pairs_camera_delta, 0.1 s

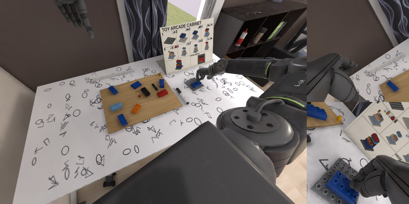R 297 -143 751, -1 57 82, -51 -71 49, 0, tips 12 41 102, 19 37 103, 5 39 104, -9 35 47, -18 35 43. L -212 -234 360, 0 58 81, 55 68 -49, 81, tips 13 10 103, 18 -89 104, 3 -90 105, -11 -90 102, -24 -88 86. Base. Head -33 55. Camera 1279, 0 -58 -81

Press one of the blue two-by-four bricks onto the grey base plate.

R: position x=+1 y=+5 z=+3 rotation rx=-0.7 ry=+0.1 rz=-0.5 thumb thumb_x=+6 thumb_y=+31 thumb_z=-22 index index_x=-5 index_y=-15 index_z=-9 middle middle_x=-2 middle_y=-16 middle_z=-11 ring ring_x=+0 ring_y=+0 ring_z=+0 little little_x=+0 little_y=+0 little_z=+0 | L: position x=+1 y=-1 z=+1 rotation rx=-0.1 ry=-0.1 rz=+0.0 | base forward=+0 left=+0 turn_left=+0.0
